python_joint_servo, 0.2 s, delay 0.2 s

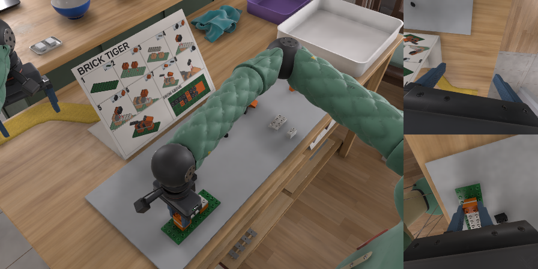R joints 92 9 -85 117 -86 94 11, 499 200 58, 0 0 -100, 99 13 0, 30. L joints 97 49 -70 89 94 -115 41, 820 367 266, 0 0 -100, 0 100 0, 110. Torso joints 461. Camera 126 427 829, 52 -42 -74, -64 -76 -2
right.servo_j([1.612, 0.152, -1.482, 2.038, -1.503, 1.638, 0.188])
right.gripper.move(0.030)
left.servo_j([1.686, 0.861, -1.214, 1.549, 1.635, -2.011, 0.714])
left.gripper.move(0.110)
torso.move(0.461)

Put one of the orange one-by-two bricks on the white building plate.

right.servo_j([1.611, 0.151, -1.484, 2.036, -1.504, 1.638, 0.186])
right.gripper.move(0.044)
